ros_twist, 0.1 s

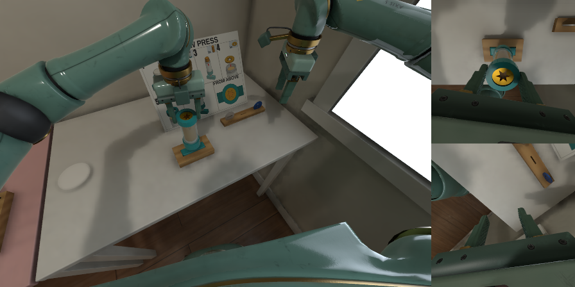R 500 -290 223, 0 0 -100, 96 -27 0, 56. L 488 1 193, 0 0 -100, 4 -100 0, 58. Base. Camera 152 -15 509, 57 -12 -81, -20 -98 0

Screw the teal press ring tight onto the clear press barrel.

right_twist: {linear: {x: 0.000, y: 0.000, z: 0.000}, angular: {x: 0.00, y: 0.00, z: 0.00}}
right_gripper: {position: 0.056}
left_twist: {linear: {x: 0.003, y: 0.008, z: -0.001}, angular: {x: 0.01, y: 0.00, z: -1.99}}
left_gripper: {position: 0.047}
cmd_vel: {linear: {x: 0.000, y: 0.000}, angular: {z: 0.00}}
